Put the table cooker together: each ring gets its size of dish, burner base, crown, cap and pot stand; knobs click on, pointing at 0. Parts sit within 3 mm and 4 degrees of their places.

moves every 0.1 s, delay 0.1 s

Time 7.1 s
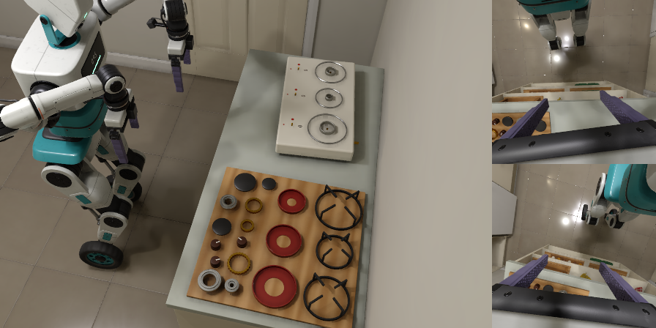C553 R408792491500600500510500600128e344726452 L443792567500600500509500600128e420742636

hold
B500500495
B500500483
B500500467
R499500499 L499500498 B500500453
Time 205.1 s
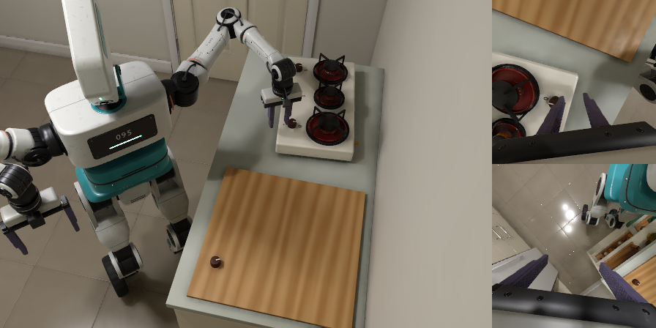C553 R369792409500600500586500551128e299726438 L526830547499600505404501472046e483765605

L483505449497514500500
L482506449497513500500
L482506449496513501500
L482505449496514501500
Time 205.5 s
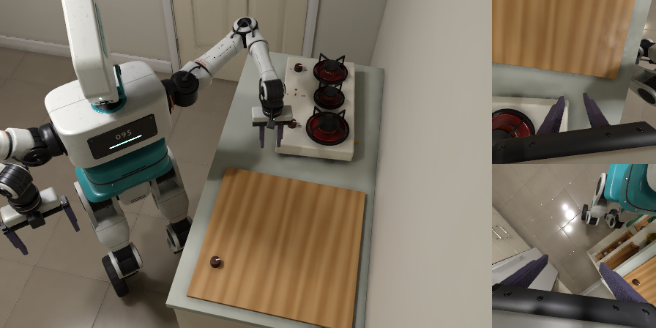C553 R369792409500600500586500551128e299726438 L518833525501600501400501493046e497768596

L481505449496514500500
L481506449496514500500
L481506450497514501500
L480505450497513501500
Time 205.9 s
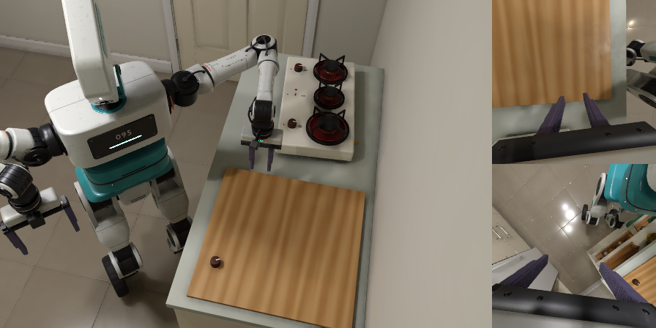C553 R369792409500600500586500551128e299726438 L509835499499600495402500518046e512774580

L480505450497513501500
L480505450496513501500
L479506450496512501500e513512450
L478506451497512501500e509510449
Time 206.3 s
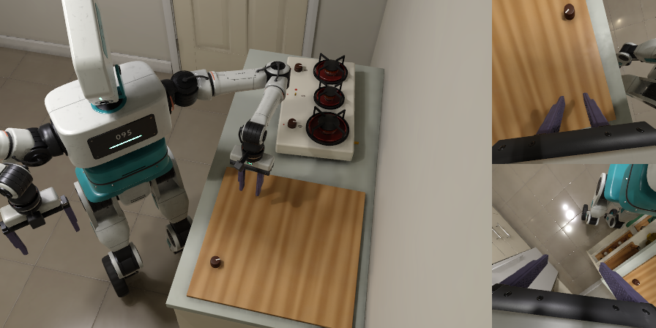C553 R369792409500600500586500551128e299726438 L500838477496600492407500537046e522782557

L478505451497512501500
L478505451497512501500
L478506451497511501500
L478505451497511501500
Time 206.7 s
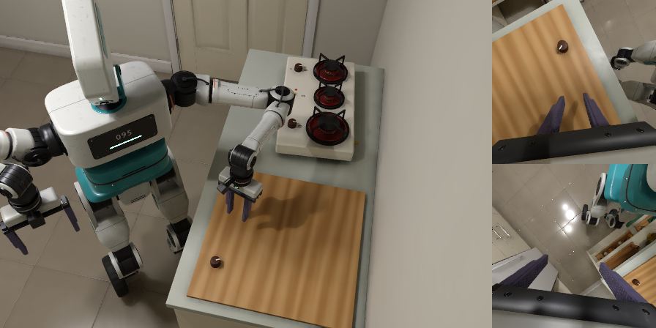C553 R369792409500600500586500551128e299726438 L490840455493599490415500553046e525787533

L478505452497510501500
L477505453498509501500
L479505458498508501500
L483504464498507501500
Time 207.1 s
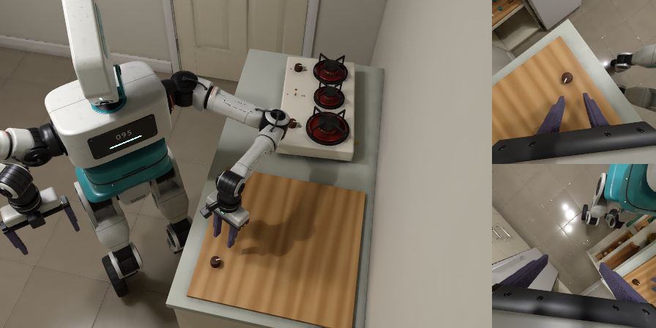C553 R369792409500600500586500551128e299726438 L481842437490599489423500564046e520790511

L488503472498504501500
L491502481
L496501490
L499500497499500500500
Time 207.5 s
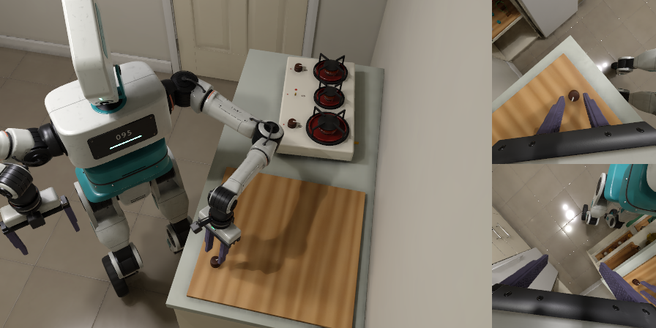C553 R369792409500600500586500551128e299726438 L474844423488599488428499569046e514791499

hold
hold
L500510501
L500519501
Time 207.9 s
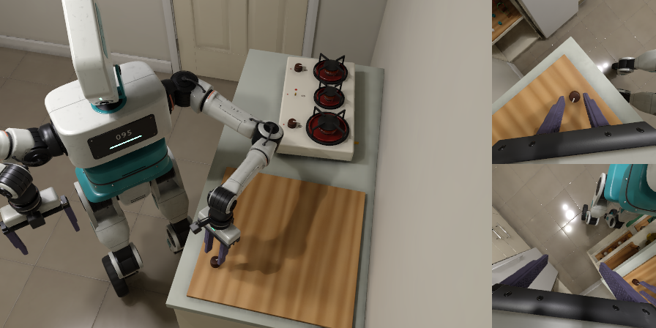C553 R369792409500600500586500551128e299726438 L474844423488598487428500569046e514791499

L500522501
L500520501
L500515500
L501510500
